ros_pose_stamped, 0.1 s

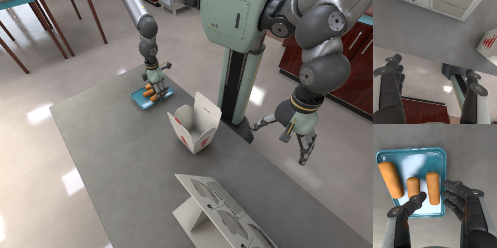R 473 -143 891, 0 0 -100, 15 99 0, 34, tips 0 -26 145, 23 25 146, 0 25 146, -23 25 146. L 517 449 1069, 0 0 -100, 0 -100 0, 126, tips 0 76 145, 23 -74 147, 0 -74 147, -23 -74 147. Base. Camera 902 453 1531, -45 -43 -79, -65 76 -4
right_pose: {position: {x: 0.4734, y: -0.1426, z: 0.8915}, orientation: {x: -0.075, y: -0.997, z: 0.001, w: 0.000}}
right_gripper: {position: 0.0339}
right_thumb: {thumb_x: 0.0000, thumb_y: -0.0264, thumb_z: 0.1447}
right_index: {index_x: 0.0230, index_y: 0.0252, index_z: 0.1462}
right_middle: {middle_x: 0.0000, middle_y: 0.0252, middle_z: 0.1462}
right_ring: {ring_x: -0.0230, ring_y: 0.0252, ring_z: 0.1462}
left_pose: {position: {x: 0.5169, y: 0.4488, z: 1.0690}, orientation: {x: 1.000, y: 0.000, z: -0.001, w: 0.001}}
left_gripper: {position: 0.1261}
left_thumb: {thumb_x: 0.0000, thumb_y: 0.0757, thumb_z: 0.1449}
left_index: {index_x: 0.0230, index_y: -0.0741, index_z: 0.1465}
left_middle: {middle_x: 0.0000, middle_y: -0.0741, middle_z: 0.1465}
left_ring: {ring_x: -0.0230, ring_y: -0.0741, ring_z: 0.1465}
base: {forward: 0.0000, left: 0.0000, turn_left: 0.000}

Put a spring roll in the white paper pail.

right_pose: {position: {x: 0.4729, y: -0.1433, z: 0.8856}, orientation: {x: -0.075, y: -0.997, z: 0.001, w: 0.000}}
right_gripper: {position: 0.0336}
right_thumb: {thumb_x: 0.0000, thumb_y: -0.0262, thumb_z: 0.1448}
right_index: {index_x: 0.0230, index_y: 0.0250, index_z: 0.1463}
right_middle: {middle_x: 0.0000, middle_y: 0.0250, middle_z: 0.1463}
right_ring: {ring_x: -0.0230, ring_y: 0.0250, ring_z: 0.1463}
left_pose: {position: {x: 0.5170, y: 0.4488, z: 1.0690}, orientation: {x: 1.000, y: 0.000, z: -0.001, w: 0.000}}
